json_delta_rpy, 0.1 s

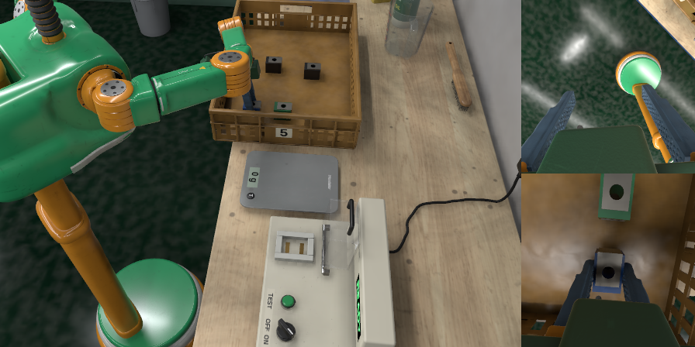R 432 -92 36, 11 -13 -99, -71 -71 1, 31. L 347 253 289, 0 0 -100, 0 -100 0, 80. Camera -112 -825 870, 39 50 -77, 78 -63 -2

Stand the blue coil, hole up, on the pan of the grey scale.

{"right": {"position": {"x": 0.0, "y": 0.1, "z": 2.0}, "grip": 0.25}}
